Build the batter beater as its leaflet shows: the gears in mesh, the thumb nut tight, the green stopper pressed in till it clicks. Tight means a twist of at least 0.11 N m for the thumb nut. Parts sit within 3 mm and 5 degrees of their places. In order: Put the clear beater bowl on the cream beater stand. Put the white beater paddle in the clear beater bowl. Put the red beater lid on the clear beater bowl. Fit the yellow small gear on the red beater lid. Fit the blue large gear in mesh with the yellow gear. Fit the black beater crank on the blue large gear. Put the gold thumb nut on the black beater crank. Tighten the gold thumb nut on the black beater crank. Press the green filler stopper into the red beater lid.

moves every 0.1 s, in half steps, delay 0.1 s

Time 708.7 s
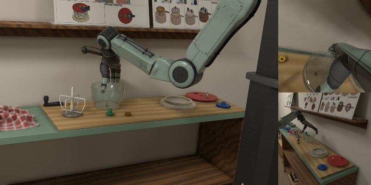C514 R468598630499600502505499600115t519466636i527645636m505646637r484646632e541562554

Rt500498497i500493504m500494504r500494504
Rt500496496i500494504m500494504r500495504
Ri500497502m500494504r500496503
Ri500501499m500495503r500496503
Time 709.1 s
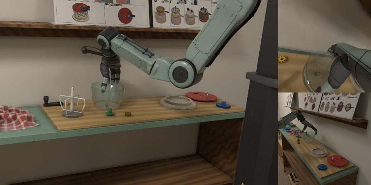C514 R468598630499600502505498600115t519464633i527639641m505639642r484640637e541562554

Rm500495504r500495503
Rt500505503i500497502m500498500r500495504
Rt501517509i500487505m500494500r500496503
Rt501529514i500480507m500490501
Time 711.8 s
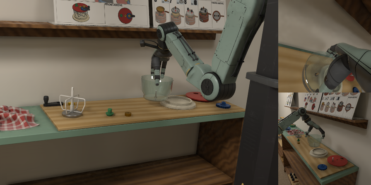C514 R524589649498600502495498600115t519471640i528635643m506634646r484630644e570571551

R605492537501496498500
R581500530
R554510520
R526510508t496525507m500478503r502491502
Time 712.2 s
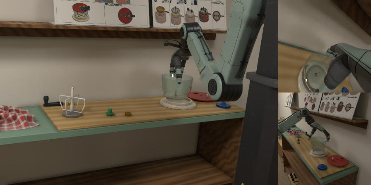C514 R548588657498600502492498600115t519471640i528635643m506634646r484630644e577572552

hold
hold
hold
hold
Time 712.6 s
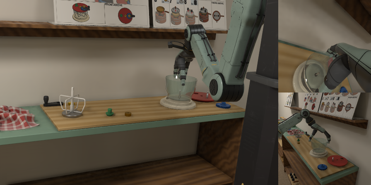C514 R550589657498600502492498600115t520471640i528635643m505634646r484630644e577572551

R496502499502500501500
R492506497
R493512496
R497516498
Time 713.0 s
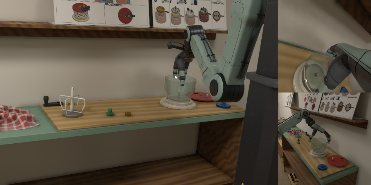C514 R549590657498600503492497600115t520471640i528635643m505634646r484630644e577572550

R499516497
R501512498t496525507i497471507m501477504
R501506498
hold
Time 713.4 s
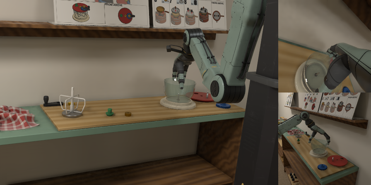C514 R549593657498600503492497600115t520471640i528635643m505634646r484630644e578572549

hold
R499502497t500514506i498486505m501488503r501496501
Rt499500500i500500501m500499500r500500501
Rt500500499i500500499m500500499r500501500
Rt500500499i500500499m500500499r500501499
R500500500t500499499m500500499
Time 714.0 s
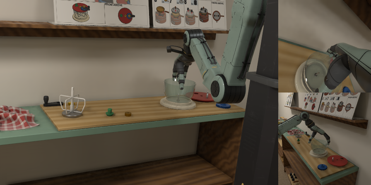C514 R549594656498600503492497600115t520470639i528638642m505637645r483632643e578572549

Rt501499499i499500500r501500499
Rt496496497i500503497m500504497r501505496
Rt497494495i499508493m500508492r501509493
Rt499494493i499511490m500512489r500511491
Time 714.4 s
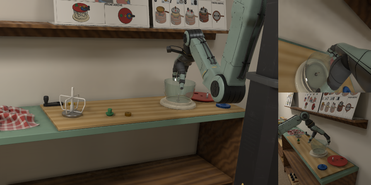C514 R549594657498600503492497600115t520467637i528639641m505638644r484634641e578572549

Rt502495493i500510491m500511489r500512490
Rt502499497i500505496m500506495r500510492
hold
R500490500t500502501
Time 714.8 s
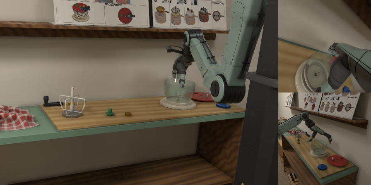C514 R549594657498600503492497600115t519460629i527651630m505651632r484650628e578572549

R499470502
R499458502
R498458499
R499470497
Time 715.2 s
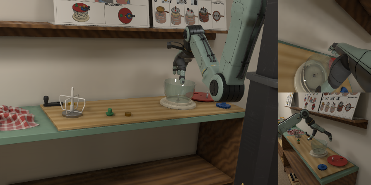C514 R549587657498600503492497600115t519462630i527650631m505651632r484651628e577572552

hold
hold
hold
Rt500500501i499499502m500498500
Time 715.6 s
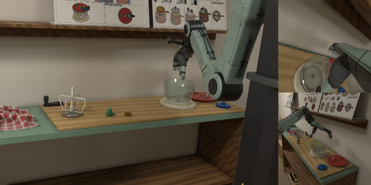C514 R549584656498600503492497600115t519462630i527650631m505651632r484651627e577572553

Rt500505506i497493507m500477506r499490505
Rt503512511i495485513m500434499r499448508
Rt501518513i494479514m501418477r501410482
Rt501518511i496481510m503435453r503419456
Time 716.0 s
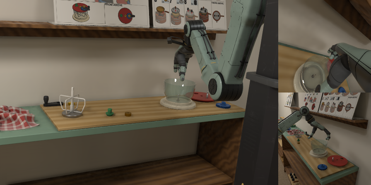C514 R549584656498600503492497600115t521474641i522637644m507584629r484591632e577572553

Rt502513507r502458452
Rt500507503m500491483
Rt498503501i499499500m501498495
Rr501499494
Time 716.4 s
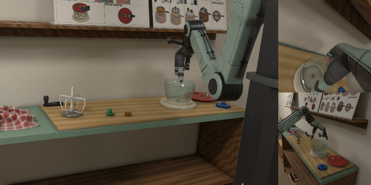C514 R549584656498600503492497600083t522487648i520625648m507554592r486549585e577572553

Rm501499498
hold
Rr500500499
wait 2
R481488489500496500500t500503501i500491502
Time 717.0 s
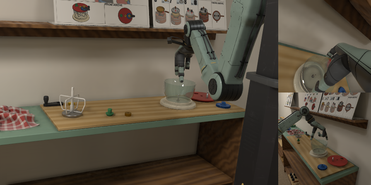C514 R549584656498600503492497600082t520487648i520625648m508552590r487548580e577572553

R458478477500494500500t500506501i500487502
R429482459500488500500t500509501i500486501
R403492447500480500500t500510500i500489500
R392500442500474500500t500510500i500490500
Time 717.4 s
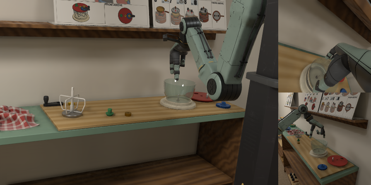C514 R537581650498600503485497599066t520496649i520609650m508552590r487548580e574572551

R390502441499472502500t500510500i500490500
R394500443499468502500t500510500i500490500
R396498443497466501500t500511500i500490500
R400500445497466501500t500510500i500490500
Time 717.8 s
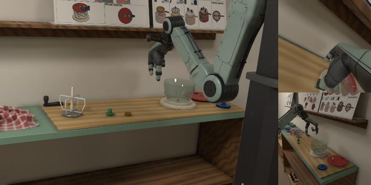C514 R516581638498600503467497594049t520507649i520598650m508552590r487548580e571572548

R401504446499464502500t500510500i500489500
R401504446499464502500t500510500i501489500
R402502444499464502500t500510500i501489500
R398500441499464502500t499510500i500495500
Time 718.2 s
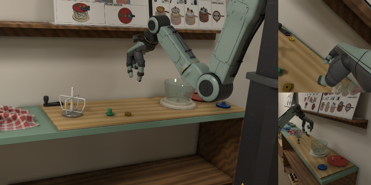C514 R491582624498600501441498580027t520522649i520583650m508552590r487548580e564571549

R393500440499464502500t500511500i500496500
R388502437499464502500t500502499i500495499
R386502436499466502500t501514496i502482495m500500497r500500497
R389502435497468501500t500502500i500500501m499500500r500500499
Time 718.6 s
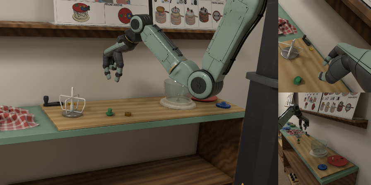C514 R467582610498600501421498562013t520531648i521575650m508552590r487548580e554568550

R391498439499470502500t500501501i499506501m500500501
R395498442499474502500t500499501i500504501m500500501
R401502443499478502500t500501500i500503500r500500501
R425512457498486503500
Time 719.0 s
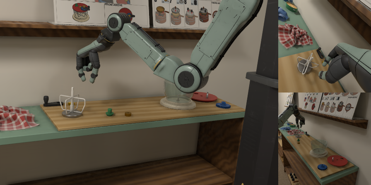C514 R444582597499600500410500544009t520535648i521574650m508552589r487548579e541563551

R453520473498492503500
R476516489
R494506498501500503500
hold
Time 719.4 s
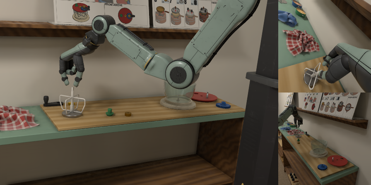C514 R435585591499600499408499539009t520536648i521576650m508552589r487548580e538561550

hold
R507508507
R512518511
R512522508
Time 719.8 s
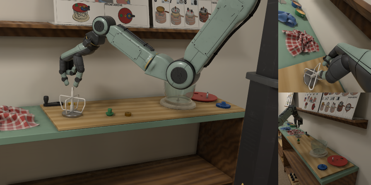C514 R435586592498600499408498539009t520536648i521576650m508552589r487548580e539562550

R506520502
R503512499500502500500
hold
hold
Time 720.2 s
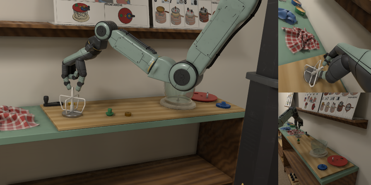C514 R437590593498600499408498540009t520536648i521576650m508552589r487548580e541563550

Ri500499500
Rt500504500i500496500
hold
Ri500496500
Rt499503500i500496500
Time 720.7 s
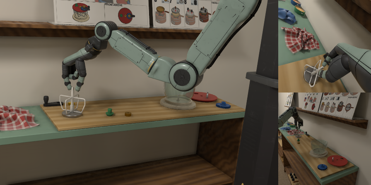C514 R437590593498600499408498540004t520539648i521573650m508552589r487548580e541563550

Ri500496500
Rt500503500i501495500
Rt500503500i500495500
Rt500503500i500495500
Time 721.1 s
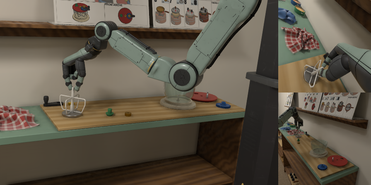C514 R437590593498600499408498540000t519542648i522568650m508552589r487548580e541563550

Rt500499500i500498500
Rt501503499i501496498r500500499
Rt501508498i501493497m500500496r500500497
Rt501510497i501492497r500500496
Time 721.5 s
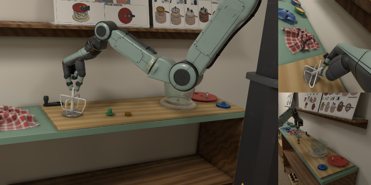C514 R437590593498600499408498540000t519542648i522565650m508552589r487548580e541563549

Rm500500496r500500496
Rt501509497i502491497m500500496r500500497
Rm500500496r500500497
Rm500500496r500500497
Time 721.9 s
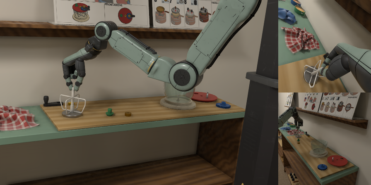C514 R437590593498600499408498540000t519544648i522565650m508552584r487548575e541563549

R500496500m500500496r500501497
R500478500m500500496r500501497
R502460504
R514458512m500501498r500501497
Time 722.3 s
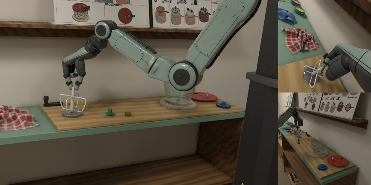C514 R437588593498600499408498540000t520544648i523565650m508553578r487549571e541563550

R532464521500504500500
R560472536500508500500
R587478546500512500500m500501499r499502499
R601478546498514499500
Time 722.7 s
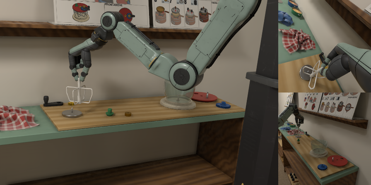C514 R447579599497600500410498544000t519544648i523565650m508554576r487550568e546565552

R605476544498516499500
R609478539501518498500
R610480533499518497500
R610476530499518497500
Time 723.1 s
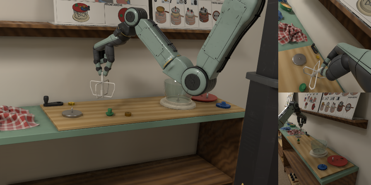C514 R470574608496600500416497555000t519544648i523565650m508554576r486552567e557569551

R609474527499520497500
R609474525499522497500
R609476525499522497500
R611480529499522497500
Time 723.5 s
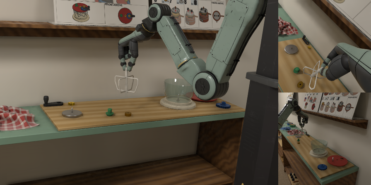C514 R494569614496600500426497567000t519544648i523565650m508554576r486552567e566571549

R612482534499522497500
R611480539499522497500
R609476542501522498500t503508498
R605478548501522498500
